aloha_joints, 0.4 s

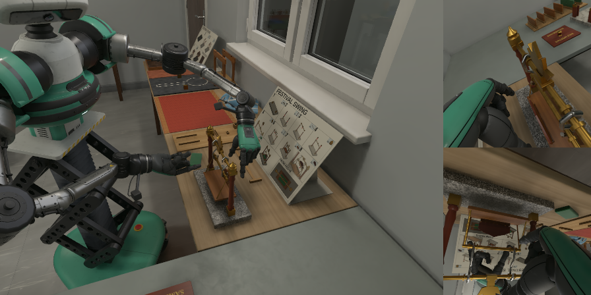R joints 52 51 -96 123 -42 -45 -54, 455 -30 163, 91 27 31, 13 54 -83, 71, tips 15 -12 123, 15 104 124, 6 44 74, -10 40 66, -22 39 60. L joints 86 17 -97 49 126 -55 -42, 595 15 132, -24 -11 -97, -45 89 1, 71, tips 15 12 123, 15 -105 124, 6 -44 74, -10 -40 66, -21 -40 59. Torso joints 265. Base. Camera 643 -688 697, -12 81 -58, 99 15 1
[1.499, 0.304, -1.699, 0.855, 2.195, -0.953, -0.730, 0.74, 0.015, 0.012, 0.123, 0.015, -0.105, 0.124, 0.006, -0.044, 0.074, -0.010, -0.040, 0.066, -0.021, -0.040, 0.059, 0.909, 0.887, -1.674, 2.148, -0.727, -0.788, -0.938, 0.74, 0.015, -0.012, 0.123, 0.015, 0.104, 0.124, 0.006, 0.044, 0.074, -0.010, 0.040, 0.066, -0.022, 0.039, 0.060, 0.265, 0.000, 0.000, 0.000]

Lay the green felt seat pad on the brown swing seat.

[1.498, 0.303, -1.699, 0.854, 2.195, -0.954, -0.730, 0.75, 0.015, 0.012, 0.123, 0.015, -0.106, 0.124, 0.006, -0.044, 0.073, -0.010, -0.040, 0.066, -0.022, -0.040, 0.058, 0.858, 0.682, -1.604, 2.156, -0.417, -0.915, -0.788, 0.74, 0.015, -0.012, 0.123, 0.015, 0.107, 0.124, 0.006, 0.044, 0.074, -0.010, 0.040, 0.066, -0.021, 0.039, 0.060, 0.265, 0.000, 0.000, 0.000]
